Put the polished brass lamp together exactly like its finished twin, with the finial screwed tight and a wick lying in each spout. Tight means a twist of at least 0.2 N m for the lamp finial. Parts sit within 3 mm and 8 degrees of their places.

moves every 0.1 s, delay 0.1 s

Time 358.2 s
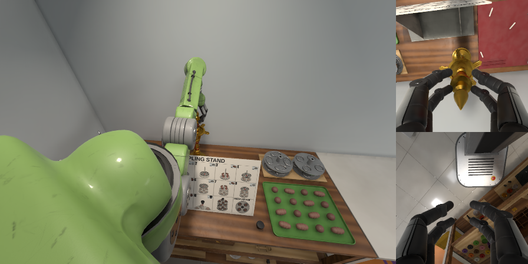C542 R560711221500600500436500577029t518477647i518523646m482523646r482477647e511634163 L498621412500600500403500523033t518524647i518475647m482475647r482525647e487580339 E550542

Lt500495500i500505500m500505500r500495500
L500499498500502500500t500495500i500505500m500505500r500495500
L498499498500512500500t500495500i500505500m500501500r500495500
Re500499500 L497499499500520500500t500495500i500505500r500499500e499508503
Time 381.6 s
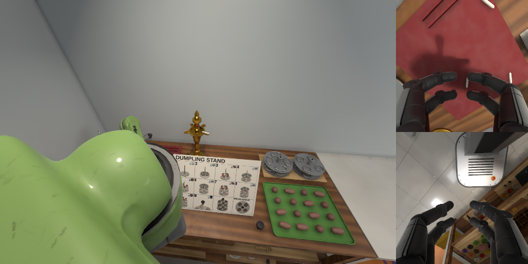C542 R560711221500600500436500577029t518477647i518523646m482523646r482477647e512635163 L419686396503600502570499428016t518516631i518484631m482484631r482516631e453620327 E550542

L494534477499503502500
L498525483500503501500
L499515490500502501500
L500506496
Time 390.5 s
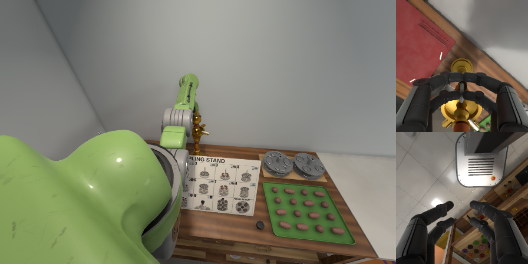C542 R560711221500600500436500577029t518477647i518523646m482523646r482477647e511635163 L490646432500600500585500552000t518507630i518495630m482491630r482509630e484583354 E550542

hold
hold
hold
hold
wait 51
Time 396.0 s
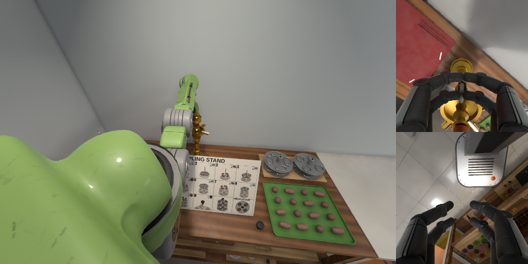C542 R560711221500600500436500577029t518477647i518523646m482523646r482477647e511635163 L490646432500600500586500552000t518507630i518495630m482491630r482509630e484583355 E550542

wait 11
Lt500498499i500504498m500505498
Lt500501500i500499499m500501499r500499499
Lt500506500i500493500m500496500r500504500
Lt500508501i500489500m500493500r500507500
Li500491501r500507501
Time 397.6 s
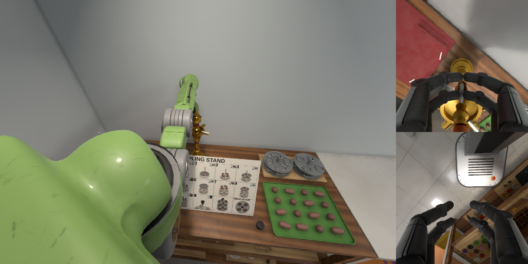C542 R560711221500600500436500577029t518477647i518523646m482523646r482477647e511635163 L490646432500600500586500552003t518511630i518492630m482489630r482510630e484583355 E550542

Li500494501
Lt500501500
hold
L500496498
L500490498
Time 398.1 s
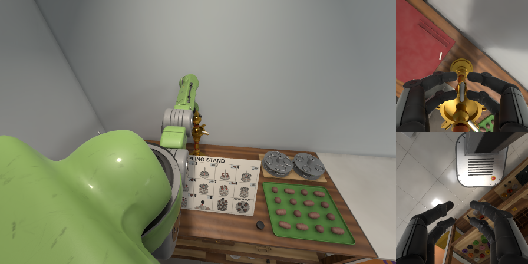C542 R560711221500600500436500577029t518477647i518523646m482523646r482477647e511635163 L490646432500600500586500552015t518516631i518484631m482484630r482516631e484583354 E550542

L497483497
L487478494498501499500
L474480488495504498500e484492499
L459486481494507496500e476502497
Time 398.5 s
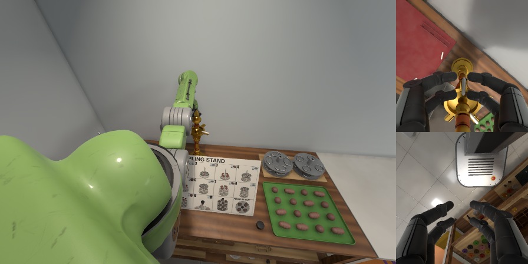C542 R559711221500600500436500577029t518477647i518523646m482523646r482477647e511635163 L488640431500600499586500551016t518516631i518484631m482484630r482516631e483580354 E550542

L449496475493511496500e471508494
L445503471493514497500e471510491
L447510468494517498500e474514488
L451517465495519499500e477520483
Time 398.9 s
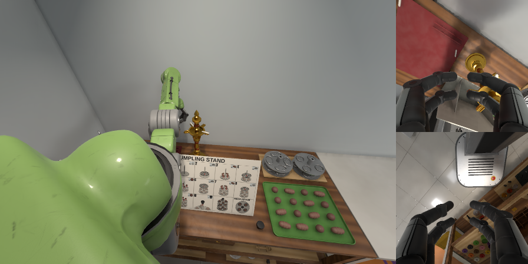C542 R560711221500600500436500577029t518477647i518523646m482523646r482477647e511635163 L469638422504599490592500538016t518516631i518484631m482484630r482516631e472583351 E550542

L455523462496520500500
L459529460498522500500
Re501501499 L464533459500523500500e489535468
L470537459501523500500
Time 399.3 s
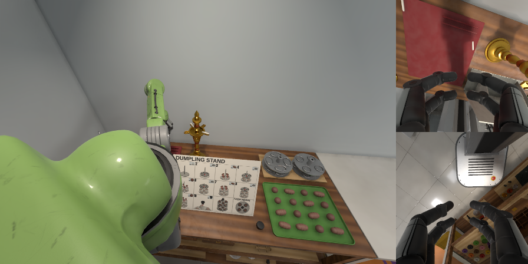C542 R560712221500600500436500577029t518477647i518523646m482523646r482477647e511635163 L450648407502599485599500510016t518516631i518484631m482484630r482516631e464595342 E550542

L476540458502522500500
L482544458503521500500
L489546458504520500500
L497547459504518499500
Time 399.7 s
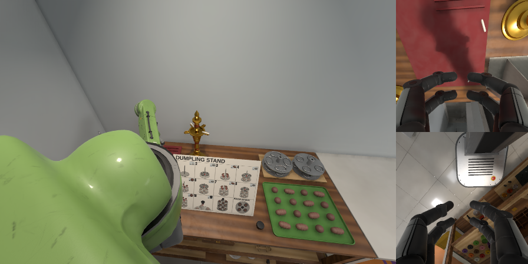C542 R560712221500600500436500577029t518477647i518523646m482523646r482477647e512635163 L439664391498599489598500478016t518516631i518484631m482484630r482516631e463613325 E550542

L503548460504515498500
Re500501500 L509547462504512498500e513538455
L514545464504509498500
L517538470503506499500
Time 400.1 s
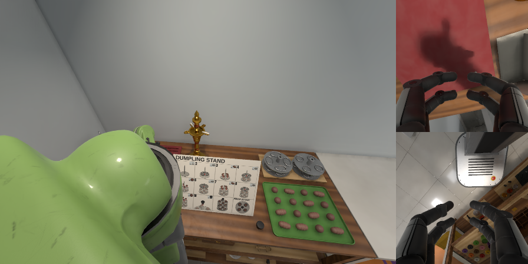C542 R560711222500600500436500577029t518477647i518523646m482523646r482477647e512635164 L439684375498600496590500457016t518516631i518484631m482484630r482516631e467631305 E550542

L517530477502503499500
L514522485
L510515491501499499500
L505507496
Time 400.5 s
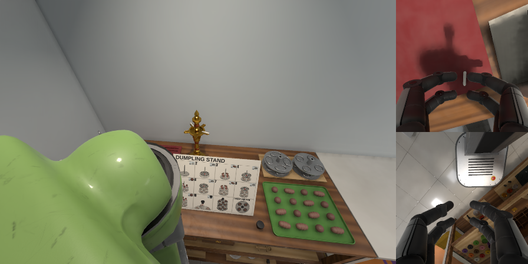C542 R560711222500600500436500577029t518477647i518523646m482523646r482477647e512635164 L445697365500600500587500452016t518516631i518484631m482484630r482516631e472638293 E550542

hold
L500499500
hold
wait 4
L501500501
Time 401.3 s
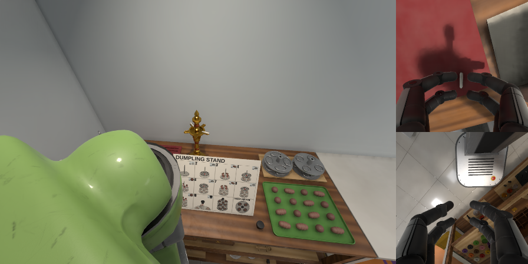C542 R560711222500600500436500577029t518477647i518523646m482523646r482477647e512635164 L447699364500600500588500452016t518516631i518484631m482484630r482516631e473638291 E550542

hold
hold
hold
L499507500
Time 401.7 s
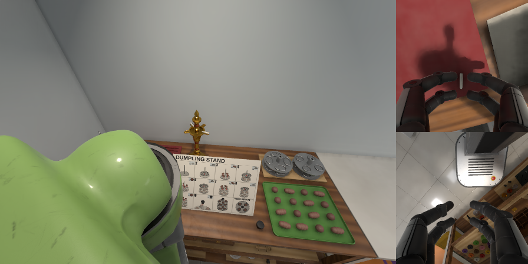C542 R560711222500600500436500577029t518477647i518523646m482523646r482477647e512635164 L447700364500600500588500452016t518516631i518484631m482484630r482516631e473638292 E550542

L498515501500499501500
L499521501
L500522500500499500500
L500518499
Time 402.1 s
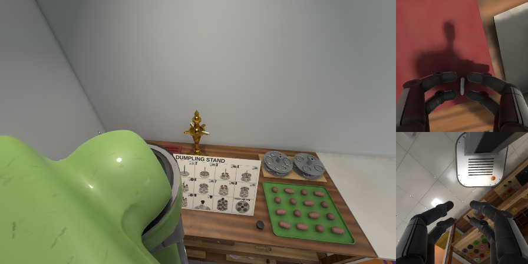C542 R560711222500600500436500577029t518477647i518523646m482523646r482477647e512635164 L446706365500600500588500453016t518516631i518484631m482484630r482516631e472640293 E550542

L501513499
L501506500
L501502499
hold
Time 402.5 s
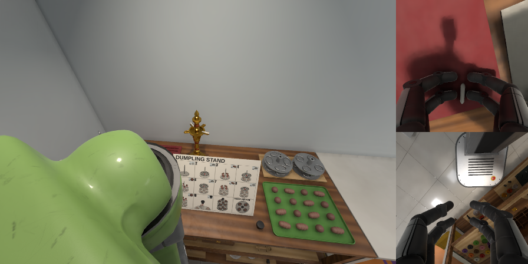C542 R560711222500600500436500577029t518477647i518523646m482523646r482477647e512635164 L446711365500600500589500454015t518516630i518484630m482484630r482516631e472641293 E550542

hold
Lt500495500i500505500m500505500r500495500
hold
Lt500495500
Lt500497500i500505500m500505500r500495500
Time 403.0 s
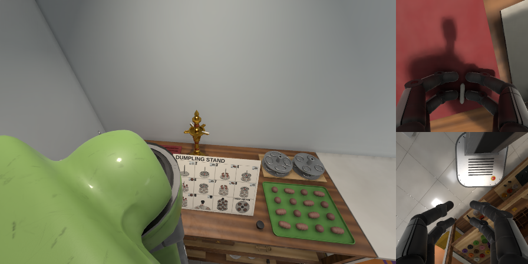C542 R560711222500600500436500577029t518477647i518523646m482523646r482477647e511635164 L446711365500600500589500454009t518512630i518487630m482487630r482513630e472641293 E550542

Lt500497500i500505500m500505500r500495500
hold
Lt500497500i500505500m500499500r500501500
Lt500496500
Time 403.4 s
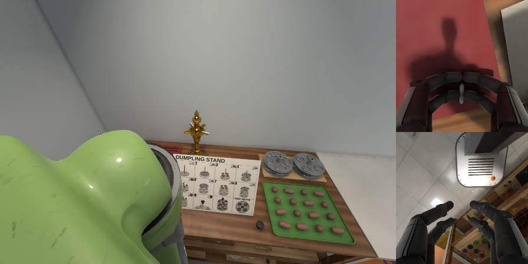C542 R560711222500600500436500577029t518477647i518523646m482523646r482477647e512635164 L446711365500600500589500454000t518508630i518492630m482490631r482510631e472641293 E550542

Lt500501499i500501499m500502499r500498499
Lt500499499i500503498m500506498r500494498
L500499499t500499498i500504497m500507497r500493497
L500495499
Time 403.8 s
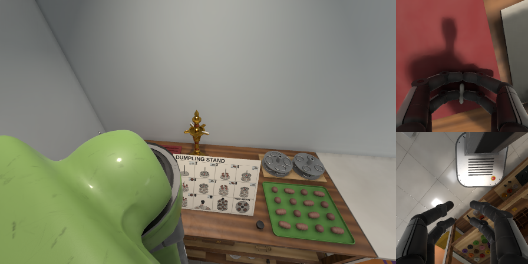C542 R560711222500600500436500577029t518477647i518523646m482523646r482477647e512635164 L446711365500600500589500454000t518508630i518494630m482490630r482509630e472641293 E550542

L500491500
L501489500
L501488500
L500485500
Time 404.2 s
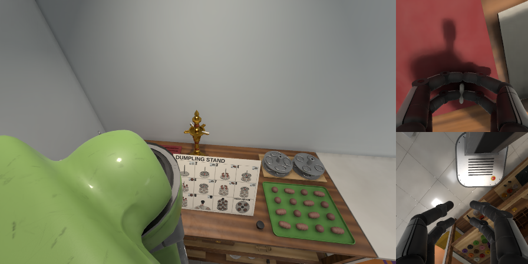C542 R560711222500600500436500577029t518477647i518523646m482523646r482477647e512635163 L446708365500600500589500454000t518507629i518495629m482491630r482509630e472640292 E550542

L499478503500498500500
L497468510500496500500
L496459519500494500500
L495452526500491500500
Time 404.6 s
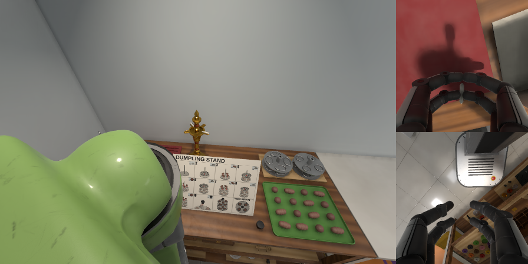C542 R560711222500600500436500577029t518477647i518523646m482523646r482477647e512635164 L446699367500600500590500456000t518507629i518495629m482491630r482509630e472638294 E550542

L496448530499489500500
L498446532499489500500e490474536
L501445533500489500500
L503446533500489500500
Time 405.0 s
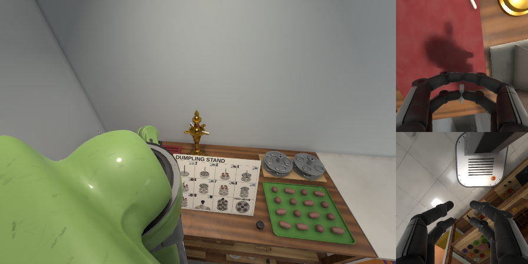C542 R560711222500600500436500577029t518477647i518523646m482523646r482477647e512635164 L444678379500600500595500469000t518507629i518495629m482491630r482509630e468628307 E550542

L506446533500489500500
L509446533500489500500
L512446532500490500500
L516447531500491500500
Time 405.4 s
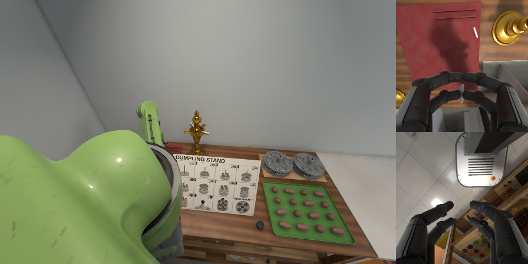C542 R560711222500600500436500577029t518477647i518523646m482523646r482477647e512635163 L446655393499600500599501485000t518507629i518495629m482491630r482509630e466612321 E550542

L520448531501492500500
L524449530501492499500
L528451528501494499500
L532453526502495500500e512462525
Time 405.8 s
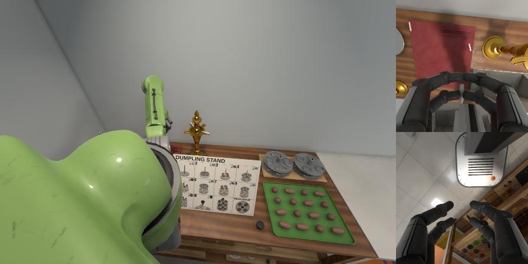C542 R560711221500600500436500577029t518477647i518523646m482523646r482477647e512635163 L454634406500600500600500498000t518507629i518495629m482491630r482509630e468592334 E550542

L538455525
L543459522
L547464519501501500500e522471519
L552469516502503500500
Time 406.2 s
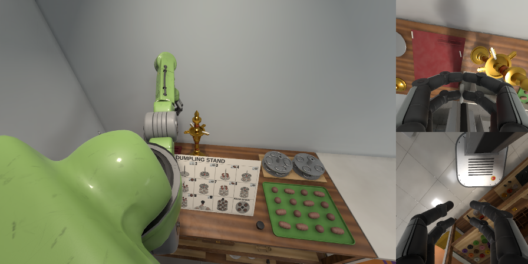C542 R560711221500600500436500577029t518477647i518523646m482523646r482477647e511635163 L470616417500600500600500502000t518507629i518495629m482491630r482509630e474575343 E550542

L556476513502507500500
L560483509502510500500
L561493506502514499500
L561503503501517499500e530504506
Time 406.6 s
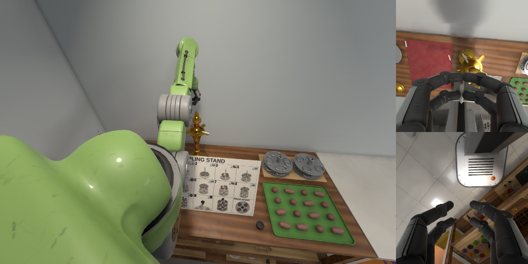C542 R560711221500600500436500577029t518477647i518523646m482523646r482477647e511635163 L493606423499600502600501493000t518507629i518495629m482491630r482509630e486566349 E550542

L557516500501521499500e529515506
Re500502499 L550531499501525500500e525527504
Re500499500 L533544501500527500500e517536504
L512553504499526500500
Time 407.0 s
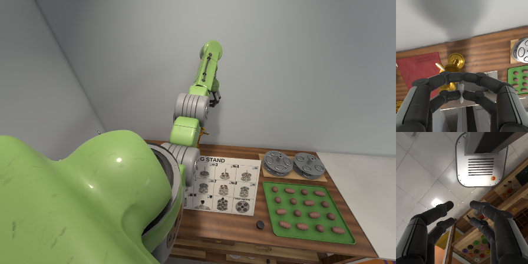C542 R559710221500600500436500577029t518477647i518523646m482523646r482477647e511634163 L517611425500600502593501464000t518507629i518495629m482491630r482509630e498569351 E550542

L492552507499522500500
L479543509500516500500
L476530508500510500500
L480519506500505500500
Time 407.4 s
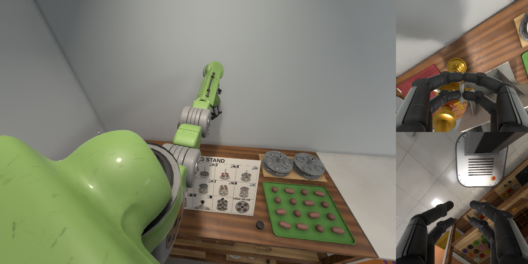C542 R559711221500600500436500577029t518477647i518523646m482523646r482477647e511634163 L517632427500600500578500437000t518507629i518495629m482491630r482509630e498582353 E550542

L488510503
hold
L498500499
hold
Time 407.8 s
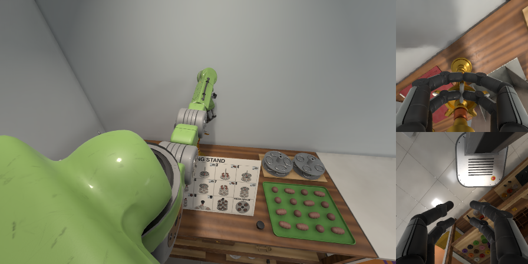C542 R560711221500600500436500577029t518477647i518523646m482523646r482477647e511634163 L512638430500600499575500433000t518507629i518495629m482491630r482509630e496584355 E550542

L499499498
hold
hold
hold
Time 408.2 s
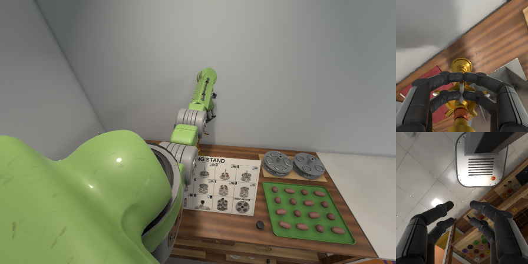C542 R559711221500600500436500577029t518477647i518523646m482523646r482477647e511634163 L511638430500600500575500434000t518507629i518495629m482491630r482509630e495584355 E550542

hold
L500499497
L500498497
hold
hold
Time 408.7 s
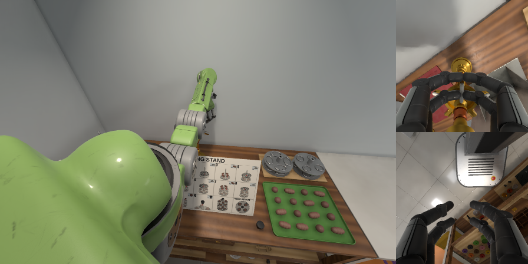C542 R559711221500600500436500577029t518477647i518523646m482523646r482477647e511634163 L511638430500600500575500434000t518507629i518495629m482491630r482509630e495585355 E550542

hold
L499504498
L499510498
L500514498500499500500
L500513498
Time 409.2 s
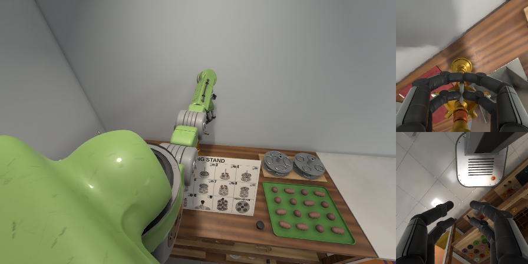C542 R559711221500600500436500577029t518477647i518523646m482523646r482477647e511634163 L511640430500600500575500434000t518507629i518495629m482491630r482509630e495586354 E550542

L500511498
L500508498
L500504498
hold
